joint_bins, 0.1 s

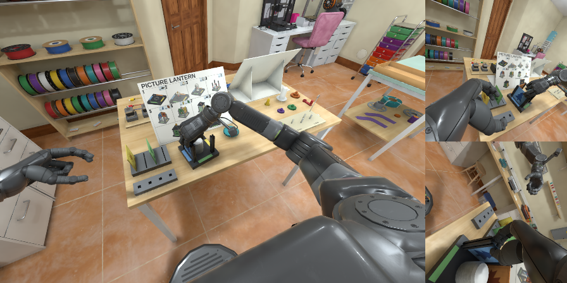R joints 50 37 -48 92 90 -70 -73, 491 -105 982, 33 16 -93, -25 97 8, 0, tips 15 41 124, 23 54 125, 6 54 125, -10 43 56, -22 42 50. L joints 23 77 -25 122 103 -35 40, 402 197 1111, -7 -82 -57, -100 9 0, 50, tips 15 -15 124, 24 -79 126, 6 -80 125, -10 -40 67, -22 -39 60. Torso joints 376. Base. Head -23 48. Camera 65 -29 1466, 61 -26 -75, -38 -92 0

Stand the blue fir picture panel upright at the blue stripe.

128 128 128 128 128 128 128 0 128 127 128 128 129 128 128 129 128 128 128 128 128 128 128 128 128 128 128 128 128 128 133 128 128 128 128 128 128 128 128 128 128 128 128 128 128 128 128 128 128 128 128 128
